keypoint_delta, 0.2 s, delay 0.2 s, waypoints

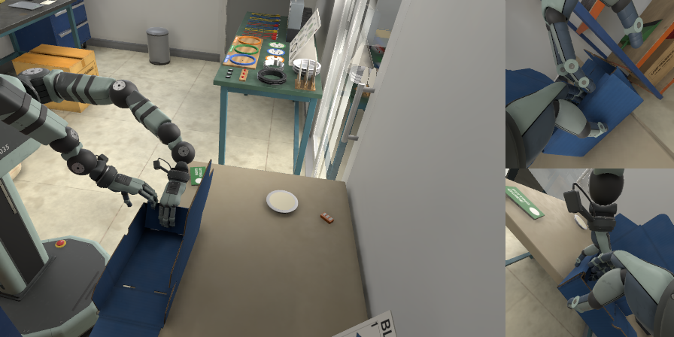R -263 724 708, 24 97 0, 97 -24 -1, 66, tips 12 1 104, 17 80 105, 3 78 105, -11 79 102. L -186 765 689, -3 98 -20, 14 20 97, 39, tips 12 -12 105, 17 -64 105, 4 -65 106, -11 -62 102. Base. Camera 1628, 6 62 78, 100 -9 0

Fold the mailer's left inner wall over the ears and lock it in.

R503508500497498498490505500t500500500i501497501m500500500r500500500 L504488496501502510499498489t501505500i500493500m500494500r500492500 B500500500
